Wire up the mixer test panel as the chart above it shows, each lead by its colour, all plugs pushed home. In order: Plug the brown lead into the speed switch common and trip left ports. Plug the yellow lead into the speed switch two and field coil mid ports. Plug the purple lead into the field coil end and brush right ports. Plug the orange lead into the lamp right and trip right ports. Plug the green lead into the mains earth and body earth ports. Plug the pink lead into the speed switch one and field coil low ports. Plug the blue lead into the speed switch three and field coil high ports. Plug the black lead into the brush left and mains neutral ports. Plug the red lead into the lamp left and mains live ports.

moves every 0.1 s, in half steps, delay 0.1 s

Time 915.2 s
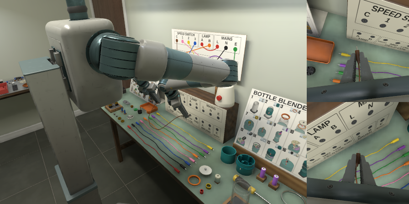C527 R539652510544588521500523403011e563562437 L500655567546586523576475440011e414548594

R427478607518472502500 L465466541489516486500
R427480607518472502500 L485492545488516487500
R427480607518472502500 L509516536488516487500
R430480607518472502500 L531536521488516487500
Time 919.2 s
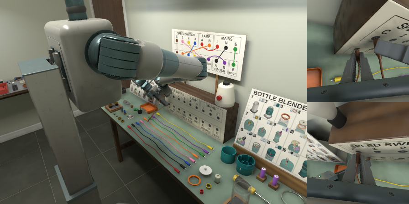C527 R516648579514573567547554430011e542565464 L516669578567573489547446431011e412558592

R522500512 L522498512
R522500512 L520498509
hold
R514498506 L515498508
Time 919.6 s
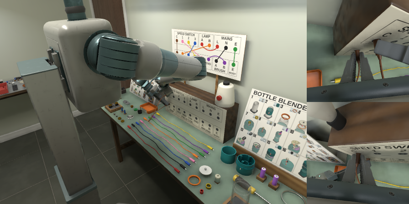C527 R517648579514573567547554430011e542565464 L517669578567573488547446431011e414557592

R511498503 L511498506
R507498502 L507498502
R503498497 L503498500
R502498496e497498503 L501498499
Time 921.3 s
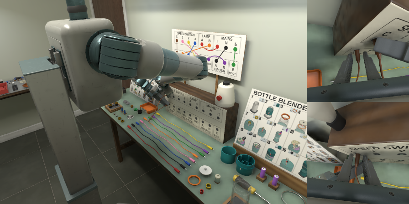C527 R518648579515573567547554431026e542564464 L517669578568573488547445431030e412558592

R495486483 L494488500501498499500
R498474463500502500500 L489480500503496500500
R505464438497506500500 L479472501503492503500
R518466411494516500500 L470464501503486506500
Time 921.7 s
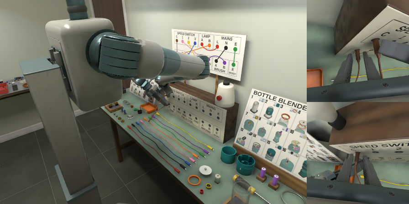C527 R517646576515573567547554430026e544563462 L516667579568573490548446431030e411557592

R532474391490528501500 L463458502504478510500
R546488380486536502500 L459456503504470513500
R553500376484540504500 L457452504504466516500
R559508376481540504500 L456454503504464516500
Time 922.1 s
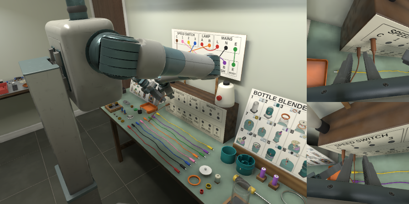C527 R523642558524577559534550421026e553561454 L509660580564577501560450438030e405552593

R560510374481542504500e534496454 L456454503505464517500
R560510374481542504500e532494456 L456454503505466517500e493472504
R560510374483542502500 L456452503505466517500e498474504
R560510374483542502500 L456454503505466514500e501474504
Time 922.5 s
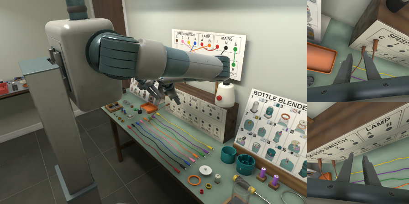C527 R533644537535583544512542410026e559560445 L502652581554583515577459451030e400548594

R560510374483542502500 L455456499505464514500e506482503
R560510374481542504500 L461472490505464517500
R560510374481542504500 L469494479505464517500
R560510374481540504500 L487520474505466517500
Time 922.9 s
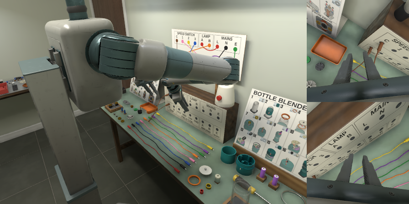C527 R544645515542587526489533406026e565560435 L494646581542587528589468468030e400544595

R560512374481540504500 L499542476505464517500
R559512376483540502500 L506554483505464517500
R559510376483542502500 L509558489507464516500e597548480
R559510376483542502500 L507560493507466516500e593546476
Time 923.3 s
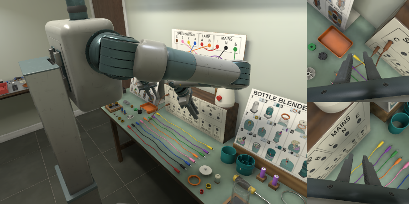C527 R555648494544590506466523409026e569560424 L494653577525589538597478488030e414550594

R560512377481542504500 L507558496505466514500e587544473
R557528383481540504500 L507560499504464516500e583546469
R556548393483540502500 L507558502504464516500e582548464
R546578418483540502500 L507560502505464517500e576550461
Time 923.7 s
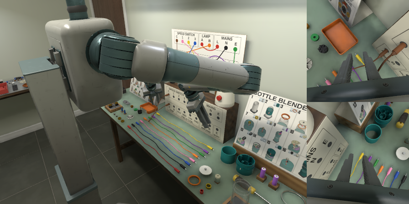C527 R565651474541590486444513418026e573561412 L496664577508590544599487508030e428558589

R537602446483540502500 L507558502507466516500e573550458
R525612474483540502500 L507556502505466514500e569548457
R514610492483540502500 L506550503505466514500
R507588502487532501500 L503540503504472513500
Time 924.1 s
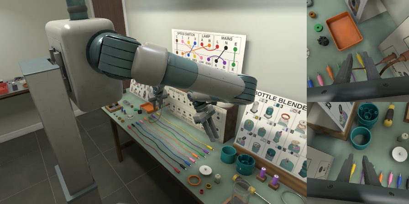C527 R572669465534588467425504434026e570569412 L497675578490588546596496529030e441567583

R503562503492522500500 L501526499503480509500
R501534501497512500500 L499514499
L499504496501496501500
L499500499
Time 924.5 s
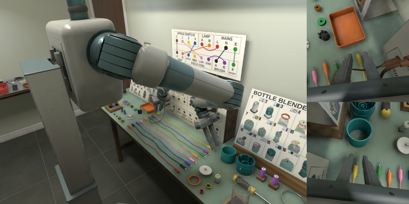C527 R573680465528586458417500445026e563578420 L497680578480587546592500540030e448572577

hold
hold
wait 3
R500500500 L499500501
hold
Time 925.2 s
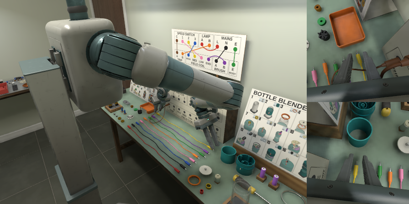C527 R573680465528587459417500445026e563578420 L498680578480586546592500540030e448572577

hold
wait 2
R496504501 L500500494500496500500
R496510504 L503502492500492500500
R493518507 L503508489500488500500
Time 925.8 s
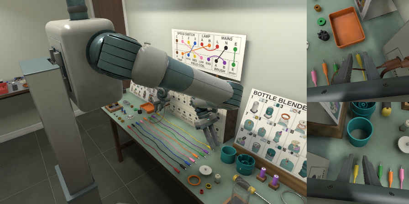C527 R573680466528587459417500445026e563579420 L498680578480586546592500540030e448572577

R493522510 L505514490500486500500
R488522514 L503520492500488500500
R484520518 L502522493
R482514522 L500522494
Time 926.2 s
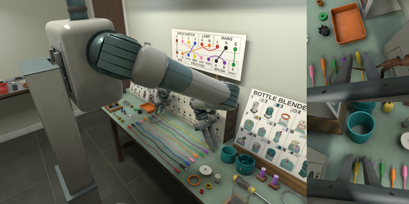C527 R572684468528587458417500445026e560581423 L499682577477587544588500547030e450575575

R482510522 L502520493
R487504518 L502514493
R490502512 L502510493
hold
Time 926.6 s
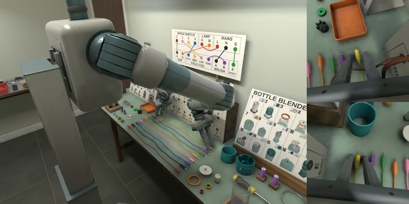C527 R569686472528587459417500445026e557583427 L499686576476587544588500548030e451577573

hold
hold
hold
L497498500
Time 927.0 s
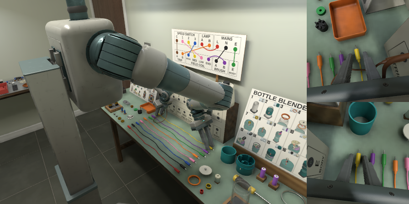C527 R568686472528587459417500445026e557583428 L499687576476587544588500548030e451578572

L497498503
L494498505
L494498505
hold
hold
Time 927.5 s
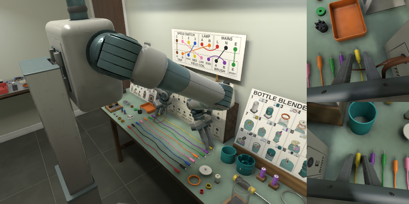C527 R569686472528587459417500445026e557583428 L499687577476587544588500548030e451578573

L497498500
hold
hold
hold
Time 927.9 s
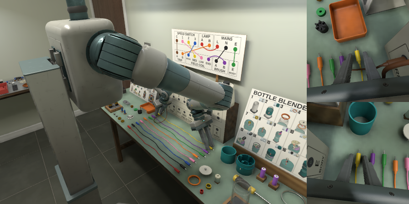C527 R569686472528587459417500445026e557583428 L498687577476587544588500548030e450578573

hold
hold
hold
R499500499500500500473 L499498499500500500470
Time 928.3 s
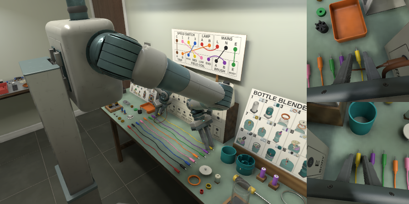C527 R569686472528587459417500445026e557583428 L498687577476587544588500548030e450578573

hold
hold
hold
hold
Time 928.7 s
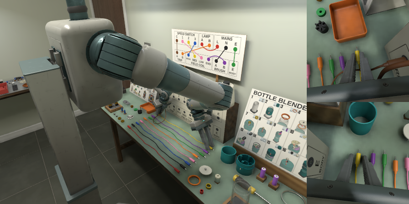C527 R568686473528587458417500445014e557583428 L498687577476587544588500548012e450578573

hold
R497496497 L500496497
R496486496500498500500 L499492496500502500500e506492500
R492470494501490499500 L497482494500508500500
R486448494506478497500 L493468490500518497500
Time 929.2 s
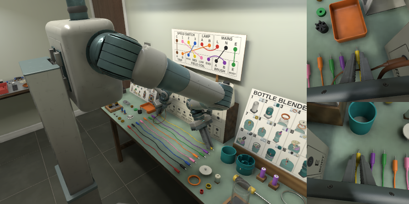C527 R568686472528587459417500444011e557583428 L498686577476587544588500547012e450577573

R479426495509468497500 L490454487499528496500
R472408496511462498500 L488442484499534496500
R466398502513458499500 L488434484499538496500e468450539
R459398511513456499500 L488434481499538496500
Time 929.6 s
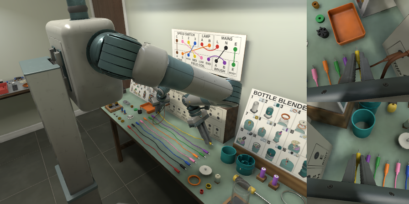C527 R565675472536588468427505431011e564576422 L497680575485587546594498534012e446572578

R454406530511456498500 L491432481499540493500
R448420549511456498500 L494434479499540493500
R444436566511456498500 L495434477497540494500
R440450579511454498500 L501434475499540496500e474454525
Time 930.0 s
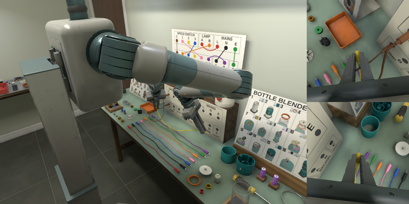C527 R558659477543589486448512415011e569566419 L496668572500588548599495511012e439564584

R439462587513454499500 L505436473499538496500e480452522
R441470592514454498500 L514438471500540494500
R442472590514456498500 L522442468499538493500
R442474590514456498500 L529448464497540494500
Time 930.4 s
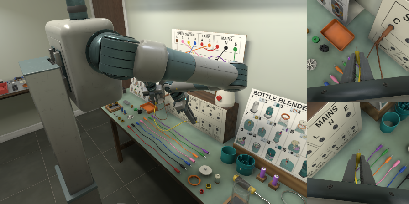C527 R547651492545589505474519405011e568562427 L496657568514588545599491487012e434556589

R443474592514454498500 L536454463497540494500
R443478595514454498500 L544460462497540494500e507470504
R446486595514454498500 L549466462499540493500e513472502
R455502598513454499500 L555474465499540493500
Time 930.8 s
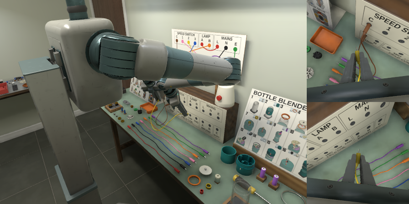C527 R537647508543587524500527404011e565560435 L502649562527588539592488463012e433550590

R467522597514454498500 L559484466499540493500
R485544591516454499500 L560492468499540493500
R499562583516454499500 L562498472499540493500
R512574571516454499500 L562504475499540493500e517488498
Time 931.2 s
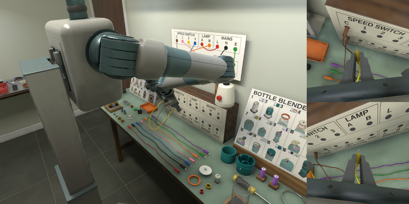C527 R531650525535584542527534410011e562560441 L513646557539587531580484443012e435547590

R518576560513458499500 L559508478497540494500
R520568547510468499500 L551508482497538494500
R517554536507480499500 L539508486499532496500
R512538524 L526506489499522496500
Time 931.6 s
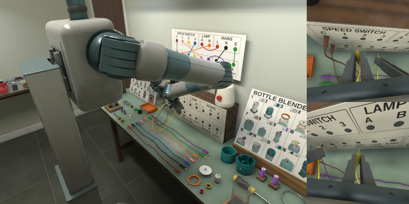C527 R533663537524580555548539422011e560566440 L523648553548585519564481425012e438545590

R505524514 L516502493500512497500
hold
R501502499 L502498496500502500500
hold
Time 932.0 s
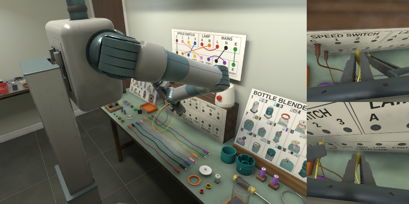C527 R535668541522579557552541425011e558570441 L527649552552585514555479419012e438545590

hold
hold
hold
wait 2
R499498496
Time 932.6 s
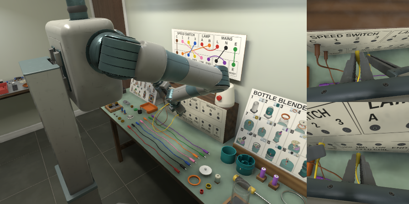C527 R535668541522579557551541424011e558570441 L527649552551585513555479419012e438545590

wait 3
R501498499 L501498499
R506498500 L506498500
R508498503 L508498503
R510496505 L510498502
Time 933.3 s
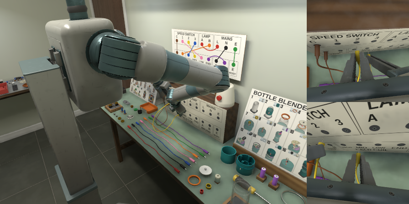C527 R535669541522579557551541424011e558570441 L527649553551585513555479419012e438545590

R510496505 L511498503
R510496505 L511498503
R511498506 L511496506
R511498506 L510496505
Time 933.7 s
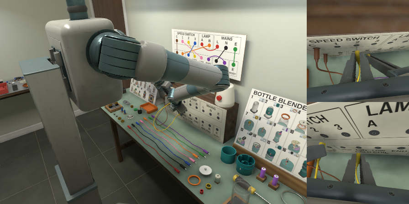C527 R537668543522579557551541424011e558569441 L529649554551585513555479419012e439545589

R511498506 L510498505
R513496505e500490508 L511498503e516494496
R515498505 L513498507e517492495
R517498506 L514498509
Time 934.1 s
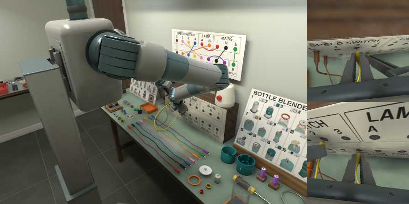C527 R539668544521579557552541425011e558568442 L531649555551585513555479419012e440544589

R517498506 L514498509
R517498506 L514498509
R520498509 L518498510
R524498511 L519498512
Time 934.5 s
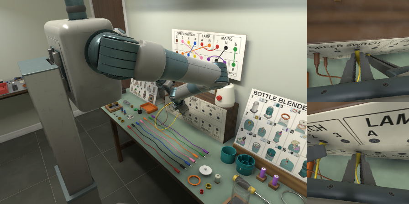C527 R540668545520580557552541425011e557567443 L532648555551585513555479419012e442543589

hold
hold
R513498505 L510498505
R508498500 L506498503
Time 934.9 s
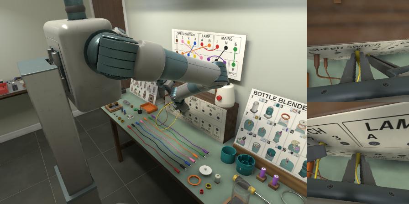C527 R540668545520580557552541425011e557567444 L533649556551585512555479419012e443543589

R504498499 L503498500
R502498496 L497498497
R499498493 L496498496
L496498496
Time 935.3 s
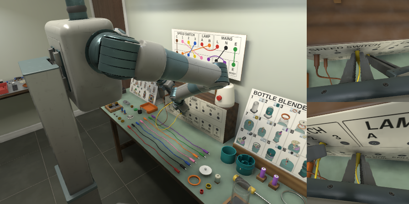C527 R540668545521579557552541425011e557567443 L533649556551585513555479419012e442543589

hold
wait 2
R499496496500500500500
hold
hold
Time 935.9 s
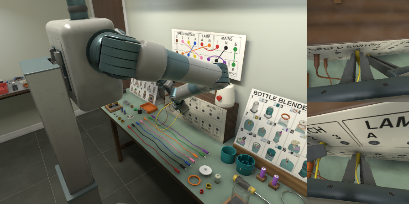C527 R540668545521579558552541425011e558568443 L533649556552585513555479419012e441544589

hold
hold
R499496496500500500515 L495498494500500500515
L495498494500500500511
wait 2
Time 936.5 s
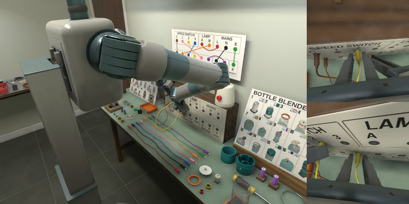C527 R540668545521579557552541425026e558567443 L532649556552584513555479419023e441544589

R497496494 L500496497
R496488487 L496490496
R492470474500504500500 L487480495501498501500
R487448460499508499500 L475468496501492501500
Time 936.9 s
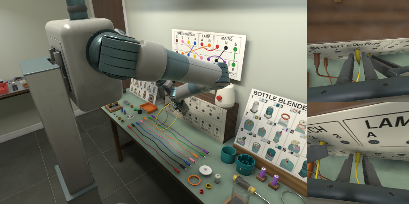C527 R540668544521579557552541425026e558567442 L532648556552585513555479419023e441544589

R480430447494518500500 L460466502501484501500
R476416437493528501500 L445470508501472504500
R478414424489538502500 L433482516501462507500e481498507
R487416413489542502500 L429492523501456507500e483504505
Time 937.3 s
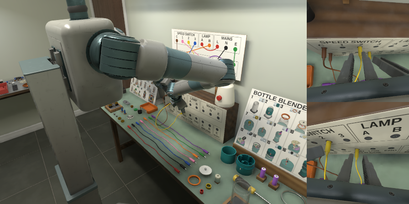C527 R537657537526580554545539420026e562562439 L526643556550585518562480424023e437542591

R500432401486546502500e519462491 L431502529501456507500e484510501
R516450392486546502500 L433508531503456506500e486514502
R529472385486546502500 L434512532503456506500
R540490382486546502500 L434514532503454506500
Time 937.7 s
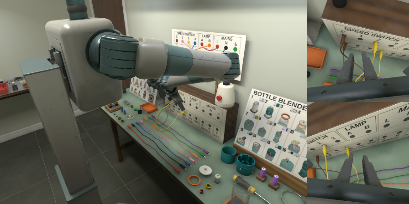C527 R537645521536584540522534408026e566555437 L514643561540587530580483443023e433543592

R549504383484546501500 L434516532503454509500
R552512386484546501500 L434516532503456509500
R550514387486544502500 L434518532503456509500e492516500
R553514387486546502500 L434522532501456507500e494516497
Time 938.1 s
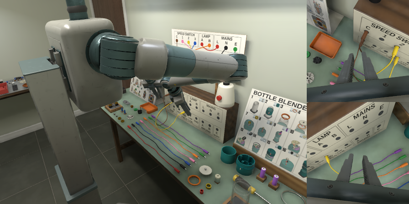C527 R544644501544587522496526404026e569556429 L503646567526588540593487466023e430547592

R552514386486546502500 L440528529501454507500
R552514386486546502500 L443538527501454507500
R551516388486544502500 L451548524503456506500
R551522391486544502500 L460556519503456506500
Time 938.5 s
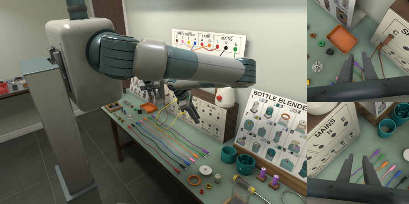C527 R554647482545589502469518407026e572557418 L492651573511588545599491493023e429550591

R547538398486544502500 L470562515503456506500e530546480
R540560408486544502500 L479568506501456507500e540548476
R530582430487544501500 L487572504501456507500e546552470
R520600454487544501500 L494574500501456507500e546558465
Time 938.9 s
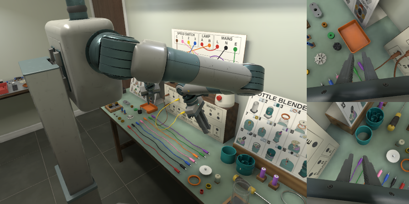C527 R562654465541589483445510417026e574561408 L486662576495588547598495520023e432558588

R509606475487544501500 L497570500501456507500e545556463
R502602490487544501500 L496564498503456506500e542554463
R499584496490536501500 L496552498501464504500e536544469
R497560497493526501500 L497536497501474501500
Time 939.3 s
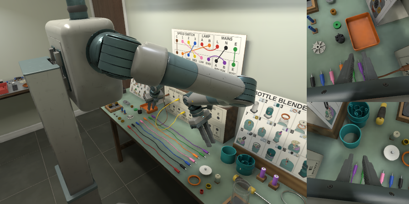C527 R565672459533588465425503434026e568572412 L485675576478587544589499545023e439568583

R497534497 L499520496501486501500
R497514497500506500500 L500506497
L500500497500498500500
hold
